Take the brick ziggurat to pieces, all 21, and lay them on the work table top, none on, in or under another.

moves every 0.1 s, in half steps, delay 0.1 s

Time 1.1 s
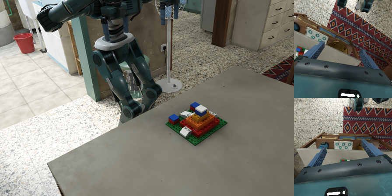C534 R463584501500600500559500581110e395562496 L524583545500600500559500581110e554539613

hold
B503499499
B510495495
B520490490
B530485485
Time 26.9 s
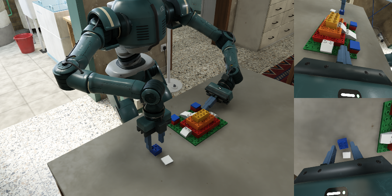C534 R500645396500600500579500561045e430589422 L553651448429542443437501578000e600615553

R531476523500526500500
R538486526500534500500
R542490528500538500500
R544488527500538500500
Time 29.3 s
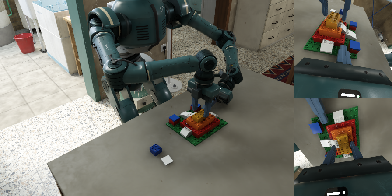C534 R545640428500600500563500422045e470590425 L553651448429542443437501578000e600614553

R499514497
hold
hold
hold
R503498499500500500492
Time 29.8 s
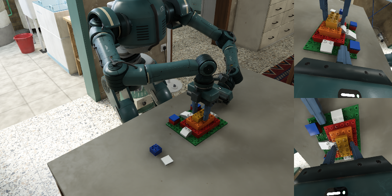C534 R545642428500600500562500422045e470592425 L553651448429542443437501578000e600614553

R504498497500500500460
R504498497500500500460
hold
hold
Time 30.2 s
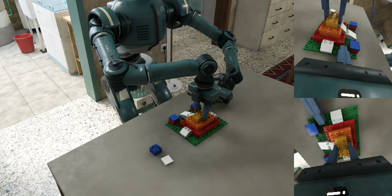C534 R545642428500600500562500422031e470592425 L553651448429542443438501578000e600614553

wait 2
R502500501504500502500
R502500501509500505500
R503498499510500507500
R501498498510500507500
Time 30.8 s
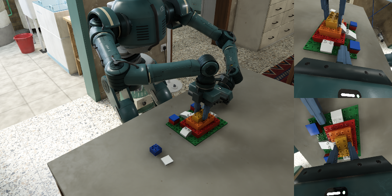C534 R545642428497600503562504422031e471592425 L553651448429542443437501578000e600614553

R501496498510500507500
R501496498508500506500
R501494498507500504500
R501490498507500504500
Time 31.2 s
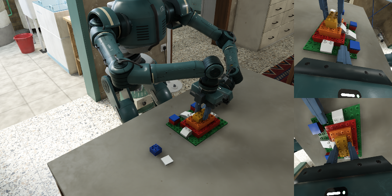C534 R546642428492599510562512423031e475591426 L553651448429542443437501578000e600614553

R501486498
R501484498502500501500
R499488497
hold
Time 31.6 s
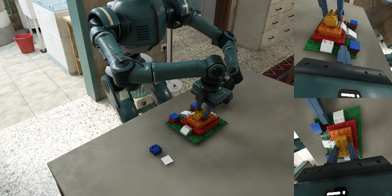C534 R546640428491599513562516423031e476591427 L553651448429542443438501578000e600614553

R497498496499500502500
hold
hold
R499500497491500495500 L501510503
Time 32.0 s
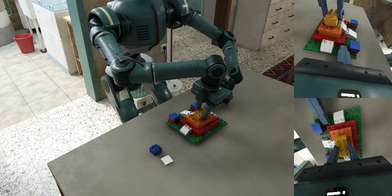C534 R546640428491599513561516423031e476590427 L552651448429542443438501578000e600614553

R499502497487500491500
R496504498485500490500 L501512503
R496504498485500490500 L501514503
R498502499484500487500 L501516503
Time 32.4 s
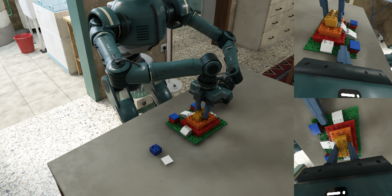C534 R546640427497600504562505422031e473591426 L552651448429542443438501578000e600614553

R500500500486500488500 L503518504
R500496500488498492500
R502496501492500494500
R500498500
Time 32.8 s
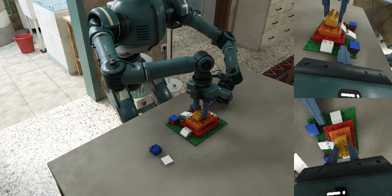C534 R545640427505600494562493422031e468591424 L552651448429541443438501578000e600615553

R500498500
R501498498
hold
hold
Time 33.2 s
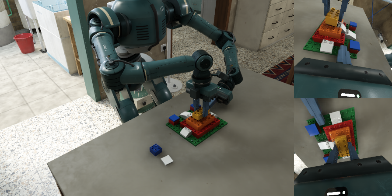C534 R545639427506600494562491422031e468591424 L552651448429541443438501578000e600615553

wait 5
R493490492500506500500
R483478480500516500500
R471484469502526501500
R463498463502534501500
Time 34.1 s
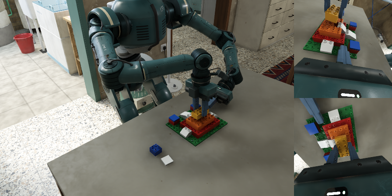C534 R544638426506600493559491420031e466590423 L552651448429541443438501578000e600615553

R457504458503536499500
R456504455503538499500
R456506455503538499500
R454508454502538501500
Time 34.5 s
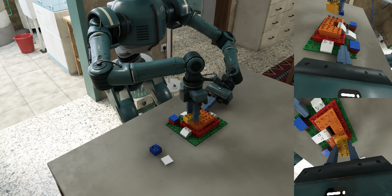C534 R535637417504600494534493406031e458590421 L552651448429541443438501578000e600615553

R454506454502538501500
R456504455502538501500
R457506458503538499500
R455508457503538499500
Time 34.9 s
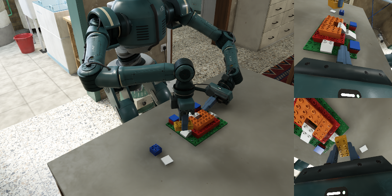C534 R525638407503600494506494400031e450590421 L552651448429541443438501578000e600615553

R454508454502538501500
R455506452502536501500
R457508453503536499500
R456508455503538499500
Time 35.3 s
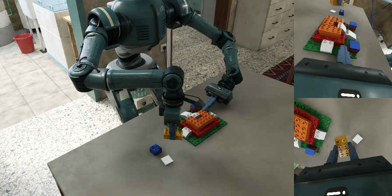C534 R516639399501600495481496402031e442590421 L552651448429541443438501578000e600615553

R456506455502538501500
R457504456502538501500
R456504455503538499500
R455506452503538499500
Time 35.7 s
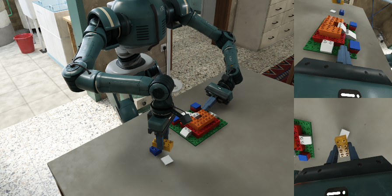C534 R505640388501600497452498413031e437590421 L552651448429541443438501578000e600615553

R457508456502536501500
R463512459502536501500
R466520465502530501500
R472530472500522500500
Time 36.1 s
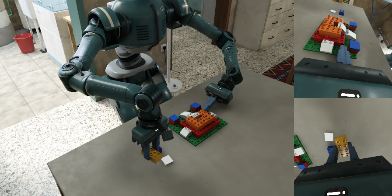C534 R496642378500600499429500430031e434590421 L552651448429541443438501578000e600615553

R484542483500512500500
R495548493
R503540499
R502526501
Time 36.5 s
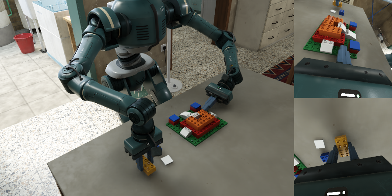C534 R492650375500600500422500437031e434593422 L552651448429541443438501578000e600615553

R502512501
hold
hold
R501502498500502500515
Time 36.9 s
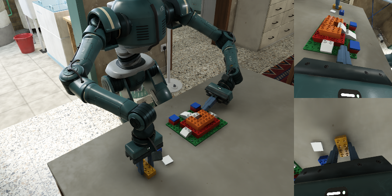C534 R492653375500600500422500437031e434594422 L552651448429541443438501578000e600615553

R501502498500502500514
hold
hold
hold
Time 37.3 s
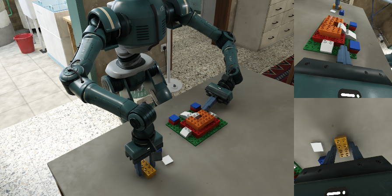C534 R492653375500600499422500438045e434594422 L552651448429541443438501578000e600615553

hold
R503472499
R506444501500500500532
R512438508500506500500
R520452519502512501500
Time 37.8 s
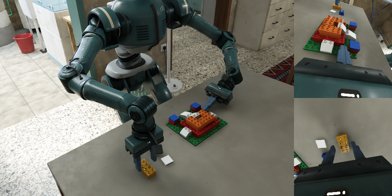C534 R493646375501600499421500438055e434592422 L552651448429541443438501578000e600615553

R535472533502524501500
R548490547500534500500
R551498553500538500500
R552498551500538500500
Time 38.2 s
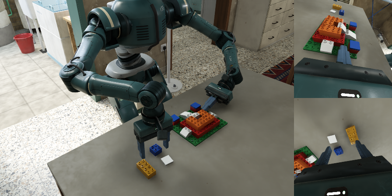C534 R500640383501600499411500455077e435591421 L552651448429541443438501578000e600615553

R556498553500538500500
R558498554502540501500
R559498551503540499500
R557498547501538498500
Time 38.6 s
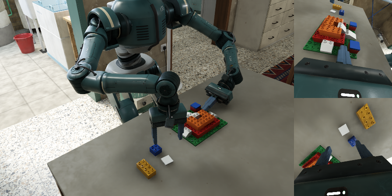C534 R511640394500600499402500479077e441592421 L552651448429541443438501578000e600615553

R555500546500538500500
R555500546500538500500
R555498546500538500500
R552496547500540500500
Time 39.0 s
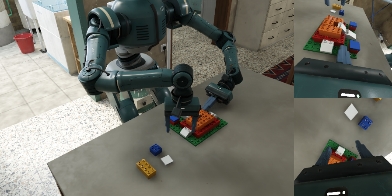C534 R523639404501600499400501508077e450594422 L552651448429541443438501578000e600615553

R552494547502540501500
R551494546500538500500
R551494549500538500500
R553496554500538500500
